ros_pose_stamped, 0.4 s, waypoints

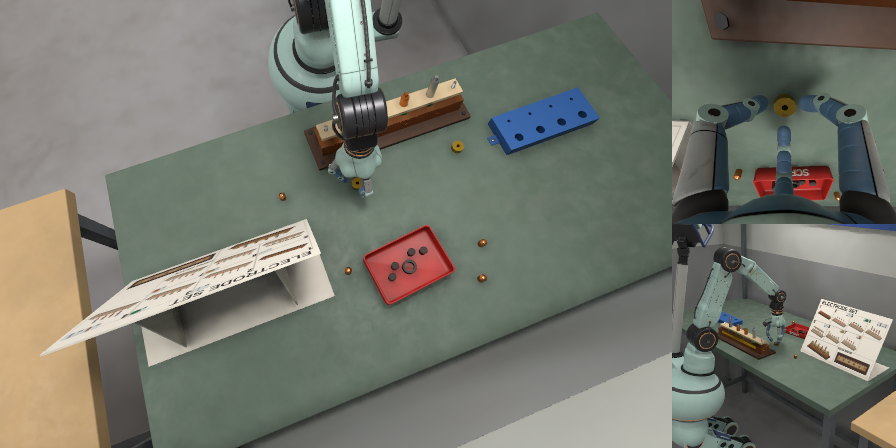R 387 8 36, 1 1 -100, 30 95 1, 41, tips 0 -29 146, 25 14 146, -25 14 147. Base. Camera 716 -91 760, -30 4 -95, 19 98 -2
pose: {position: {x: 0.3873, y: 0.0075, z: 0.0362}, orientation: {x: 0.154, y: 0.988, z: 0.005, w: 0.002}}
gripper: {position: 0.0415}
thumb: {thumb_x: 0.0000, thumb_y: -0.0290, thumb_z: 0.1463}
index: {index_x: 0.0249, index_y: 0.0140, index_z: 0.1461}
middle: {middle_x: -0.0248, middle_y: 0.0145, middle_z: 0.1466}
base: {forward: 0.0000, left: 0.0000, turn_left: 0.000}

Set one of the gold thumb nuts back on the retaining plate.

pose: {position: {x: 0.3874, y: 0.0076, z: 0.0180}, orientation: {x: 0.154, y: 0.988, z: 0.005, w: 0.002}}
gripper: {position: 0.0421}
thumb: {thumb_x: 0.0000, thumb_y: -0.0292, thumb_z: 0.1464}
index: {index_x: 0.0251, index_y: 0.0142, index_z: 0.1462}
middle: {middle_x: -0.0253, middle_y: 0.0150, middle_z: 0.1463}
base: {forward: 0.0001, left: 0.0001, turn_left: 0.000}
